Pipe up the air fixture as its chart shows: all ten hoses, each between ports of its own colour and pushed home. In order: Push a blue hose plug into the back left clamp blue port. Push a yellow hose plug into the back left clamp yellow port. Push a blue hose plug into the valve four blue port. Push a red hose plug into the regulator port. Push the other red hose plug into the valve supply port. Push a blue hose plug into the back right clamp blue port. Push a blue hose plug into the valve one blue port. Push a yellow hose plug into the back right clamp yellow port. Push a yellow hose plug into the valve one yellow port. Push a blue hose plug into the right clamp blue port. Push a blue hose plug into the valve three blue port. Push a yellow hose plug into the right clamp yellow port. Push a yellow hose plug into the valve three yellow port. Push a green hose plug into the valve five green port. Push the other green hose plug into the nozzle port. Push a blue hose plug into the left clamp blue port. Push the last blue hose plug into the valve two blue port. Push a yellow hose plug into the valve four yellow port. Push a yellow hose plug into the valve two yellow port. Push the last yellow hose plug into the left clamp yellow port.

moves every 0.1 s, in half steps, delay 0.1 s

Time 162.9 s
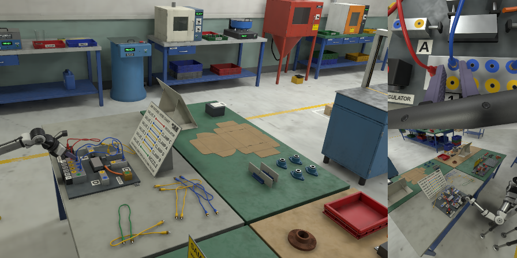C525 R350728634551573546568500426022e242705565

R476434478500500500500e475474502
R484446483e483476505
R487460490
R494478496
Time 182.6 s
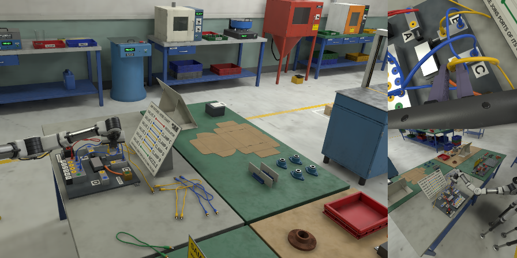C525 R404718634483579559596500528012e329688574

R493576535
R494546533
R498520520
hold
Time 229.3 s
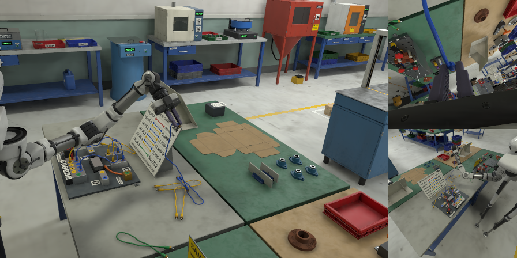C525 R486645561555568452580475555013e387666574

B450473501
B457477500
B469484500
B484491500
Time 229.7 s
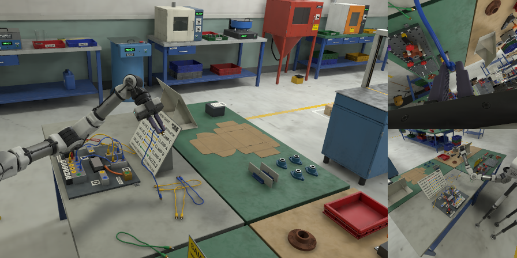C525 R472645544555568452580474555013e373666559

hold
hold
hold
hold
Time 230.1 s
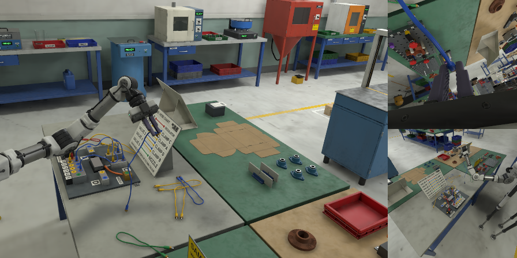C525 R471646543555568452580475555013e373666558

hold
hold
hold
hold
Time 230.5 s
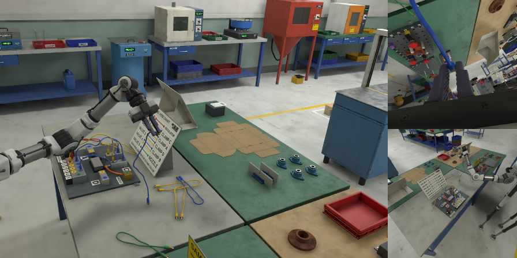C525 R470646543555568452580475555013e373666558

hold
hold
hold
hold
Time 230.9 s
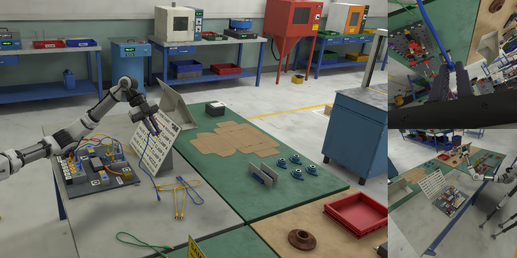C525 R470646543555568452580475555013e373666558

hold
hold
hold
hold
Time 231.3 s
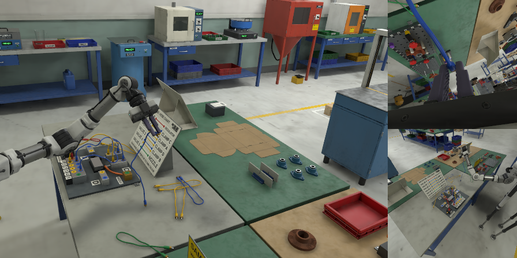C525 R470646543555568452580475555013e373666558

hold
hold
hold
hold
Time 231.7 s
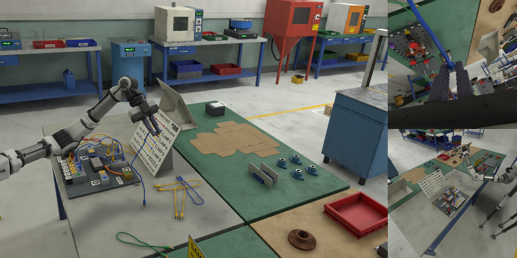C525 R470646543555568452580475555013e373666558

hold
hold
hold
hold
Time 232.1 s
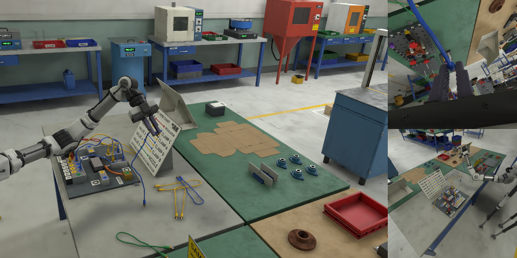C525 R470646543555568452580475555013e373666558

hold
R499502498507502497500
R497506499517504493500
R495512498527506491500
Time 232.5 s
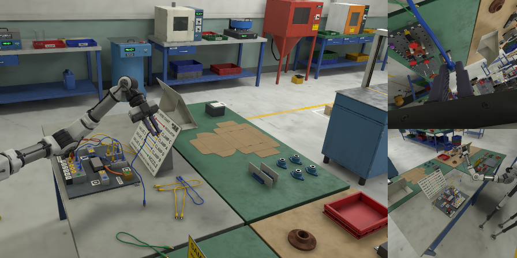C525 R470646543556569454580472554013e372666558

R492514497533508491500
R490516498536510492500
R490514498538510493500
R491516499537512495500
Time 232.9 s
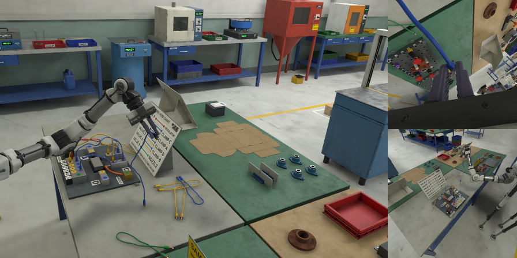C525 R469649542558575469580454538013e370667560

R493514499537514495500
R493514499536514498500
R494514496536516498500e488486507
R495514498536516498500
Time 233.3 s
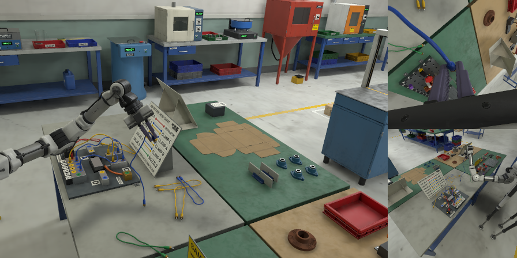C525 R467652542557580482582446520013e368665561

R493514499534518499500
R493514499534518499500
R496512500535520501500
R496510500533522501500
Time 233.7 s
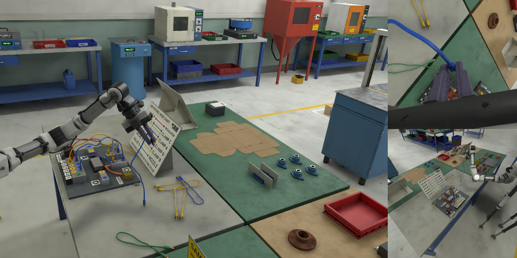C525 R466655542556583496582444493013e366664562

R496510500531522502500
R497510497531522502500
R497510497532522504500e495482504
R497510497531524507500e495478504
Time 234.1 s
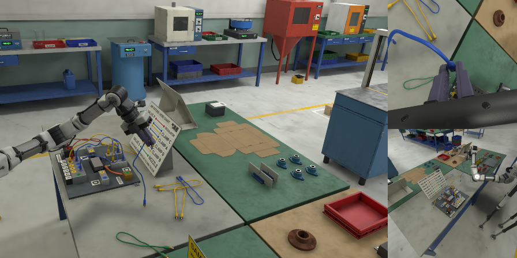C525 R465656541555584505581449471013e365661562

R497510499531524507500
R499508498531524507500
R498510496529524507500
R497508499530524509500
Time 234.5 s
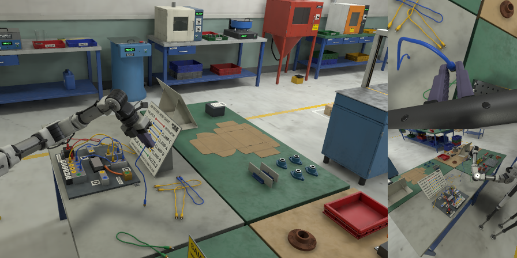C525 R465659541552584515575464445013e365657562

R496510500529522512500
R496510500530522514500
R496510500530520516500
R494512500531520517500e502468495
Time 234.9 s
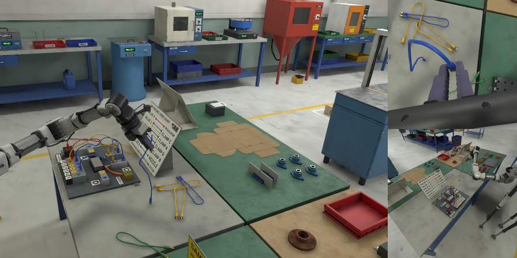C525 R464661541547585525567484428013e366654562

R493514503531518517500
R492514506531514517500
R493510505532512515500e500456494
R492512508535510516500e495442493
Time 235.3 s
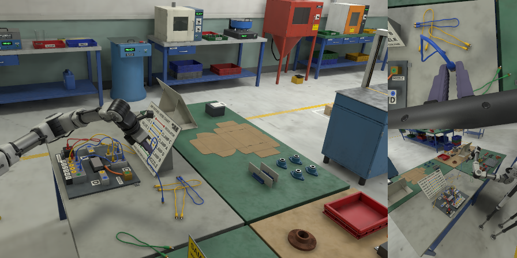C525 R463664541540583539560508420013e366647561

R489514511535506516500e498446490
R488518512535500516500e509462485
R486522512531490513500e514460481
R485522515527480508500e515456479
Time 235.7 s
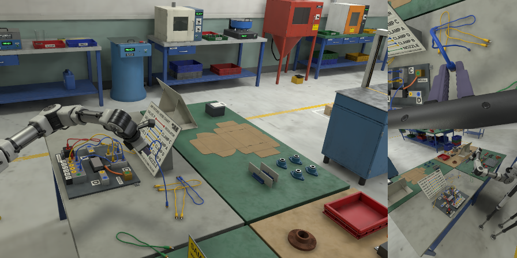C525 R461666543533577555556531423013e367637558

R482526518522470502500e518470480
R478534526518466497500e518494486
R475544534517464495500e516506491
R468554543516464496500e506496493
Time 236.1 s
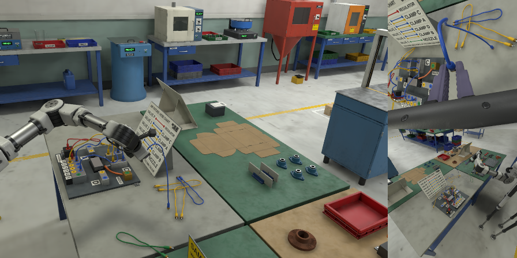C525 R457672548519567572570542442013e371634555

R461562551512464497500e500500500
R457562557504464494500e492508508
R457560557500464489500e488506512
R459552554498464484500e480508515
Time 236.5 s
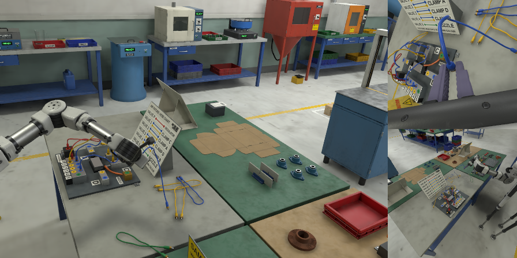C525 R449685558502562578583542465013e369635556

R461544547497466482500e477514518
R463542546493468479500e471508519
R465540547493470477500e466500518
R466536544490472476500e462508522
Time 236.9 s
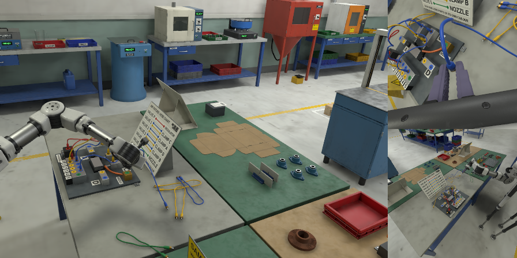C525 R440695569491565575595527487013e364636559

R467534540490474476500e457522527
R473526533490478480500e462522522
R481518523492486486500
R492506512496492491500
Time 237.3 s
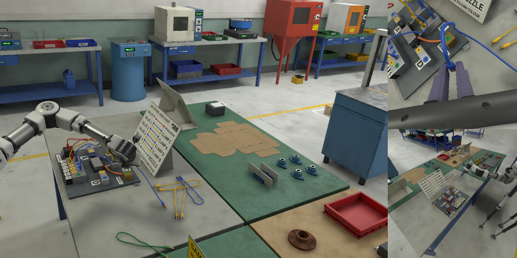C525 R435700576490571570599514500013e357640563

R497502503498498496500
hold
hold
hold
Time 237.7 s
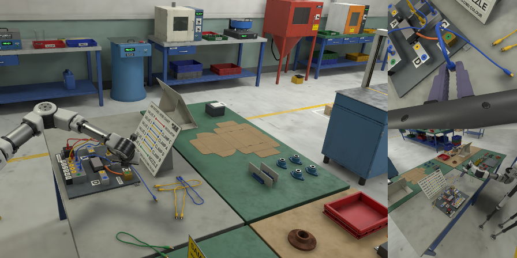C525 R434701577490572569599511502013e356640564

hold
R503500501
hold
hold
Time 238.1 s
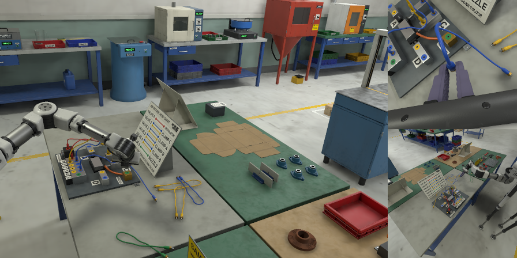C525 R434701577490572569599512502013e356640564

hold
hold
hold
R479510507499496498500
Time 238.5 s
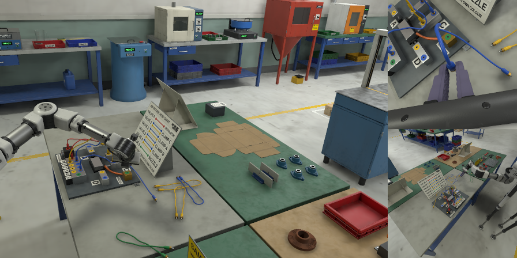C525 R434701577490572569599512502013e356640564

R457522516498492494500
R432536530496488491500
R420544537496486491500e424514525
R415550546496486491500e419516523
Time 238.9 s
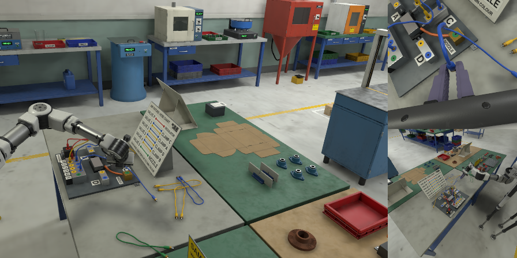C525 R422707582489574566599506509013e345643568

R420550553496488491500e419518518
R427552563497490493500e419522514
R434552571498492494500e428524510
R444560569498494496500e440528507
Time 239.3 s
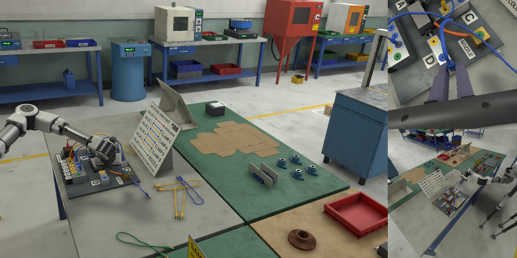C525 R406719596489576564599501517013e329647571

R455564560498496496500e457532505
R473564535e477534503
R490550513e494528502
R497530499e503516501
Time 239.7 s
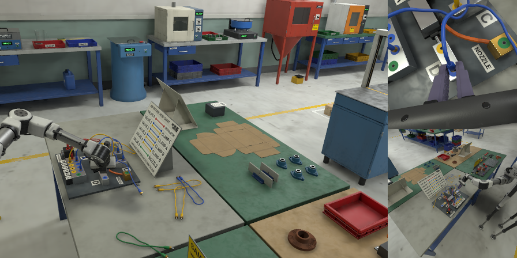C525 R401731602489577563598500518013e323654572

hold
hold
hold
R502500499
R500504500
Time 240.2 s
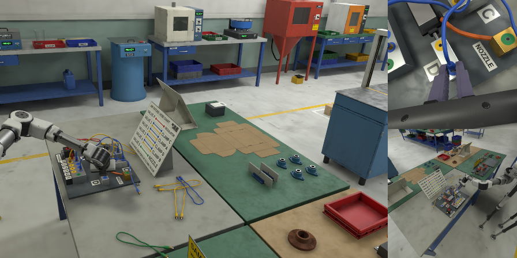C525 R401731602489577563598500518013e323654572

R496508502
R496510502
R499510503
R500508500
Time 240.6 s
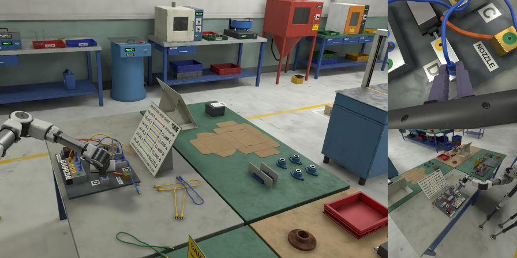C525 R400733602489577563598500518013e323655572

R500508500
R500508500
R500510500
R500512500
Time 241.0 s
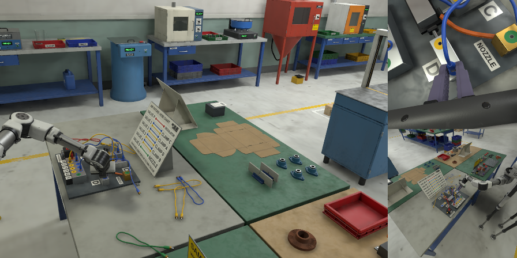C525 R400734602489576563598500518012e323656572

R501512502
R501514502
R500518500
R500520500
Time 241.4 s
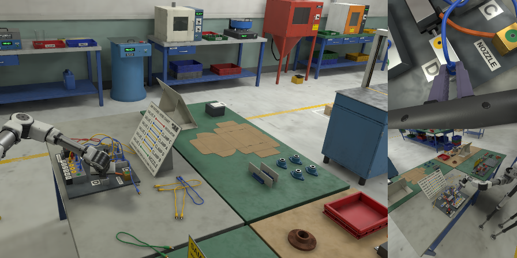C525 R400735602489576564598500518012e324657572

R500522500
R501518502
R501520502
hold
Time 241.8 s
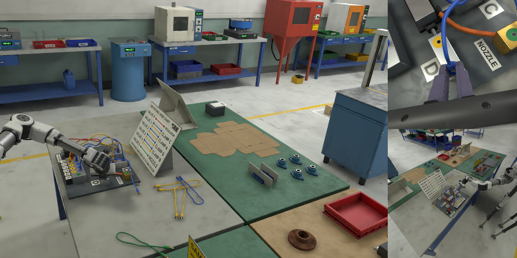C525 R400736602489576564598500518012e324658572

hold
hold
R500514500
R500510500
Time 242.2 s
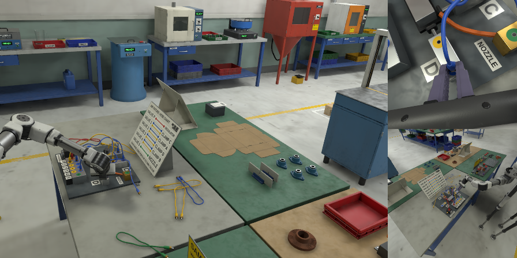C525 R400736602489575565598500518013e324658572

R500504500
R501500502e500492500
hold
hold
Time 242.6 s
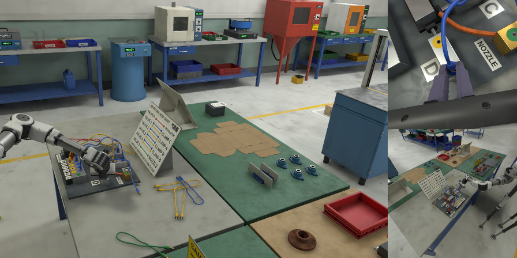C525 R400736602489577563598500518013e324657572

hold
R500498500
hold
hold
R500500500
R500502500500500500514
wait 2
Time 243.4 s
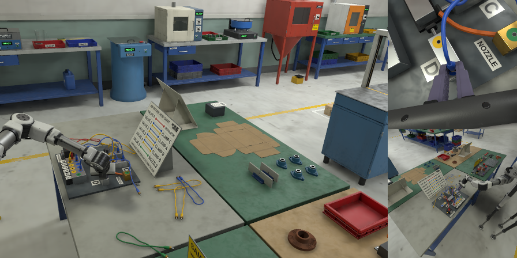C525 R400736602489577563598500518019e324657572

hold
R501500497
R502488488
R504474479
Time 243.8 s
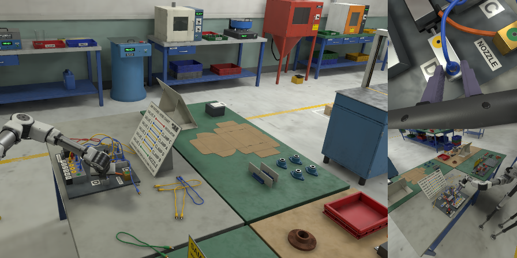C525 R400736602489577563598500518027e324657572

R506458472
R506448467e506470498
R507438469e503462497
R506434474e500462496
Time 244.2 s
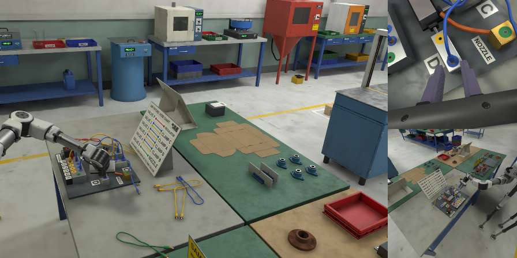C525 R402726595489577563598500518027e324651571

R503446481e498470496
R499462492
R498482496
hold
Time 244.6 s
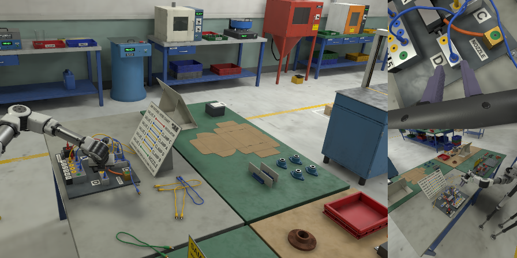C525 R402717593489577563598500517027e323647571

hold
hold
R507500501493498499500
R516500502483496496500
R528502504474494494500
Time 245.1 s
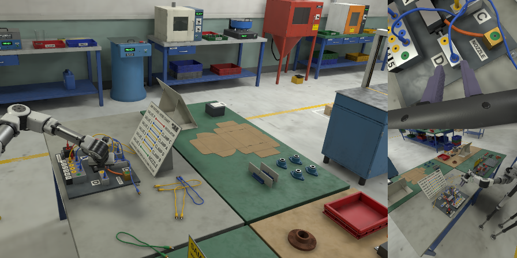C525 R403717593489580559598500519027e323648571

R534504503467492494500
R538504502465490493500
R538502502464490491500e518520501
R538502504466490490500e520520500
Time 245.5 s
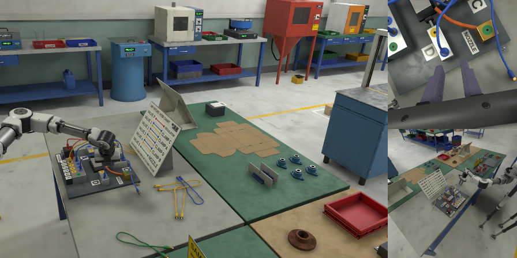C525 R409718593490591541597500524027e327653571

R538500504466492490500e524524501
R539502501465492489500e526526500
R539502499465490489500
R540504498465488489500
